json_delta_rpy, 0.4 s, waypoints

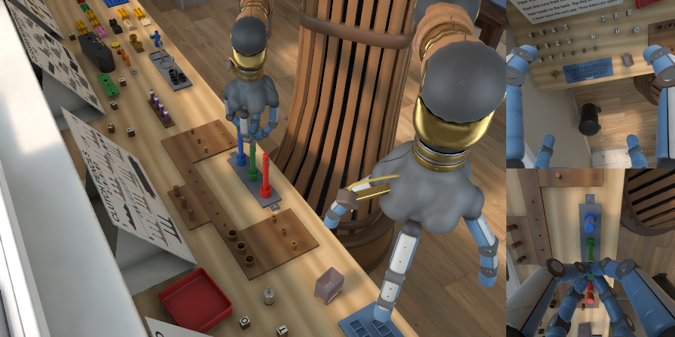R 468 -84 176, 0 0 -100, -19 98 0, 9, tips 0 -13 178, 14 0 178, 0 16 178, -15 0 178. L 848 359 440, 0 0 -100, 0 -100 0, 195, tips 0 110 179, 110 0 179, 0 -110 179, -110 0 179. Camera 1302 361 1020, -61 -33 -72, -45 89 -2

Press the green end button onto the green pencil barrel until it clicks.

{"right": {"position": {"x": -0.7, "y": -1.5, "z": -5.7}, "grip": 0.00, "thumb": {"thumb_x": 0.0, "thumb_y": 10.7, "thumb_z": -6.3}, "index": {"index_x": -15.8, "index_y": -0.8, "index_z": -9.8}, "middle": {"middle_x": -0.8, "middle_y": -17.0, "middle_z": -10.0}, "ring": {"ring_x": 16.1, "ring_y": 0.9, "ring_z": -9.8}}, "left": {"position": {"x": 0.0, "y": -0.1, "z": 0.0}, "rotation": {"roll": 0.0, "pitch": -0.1, "yaw": 0.0}}}
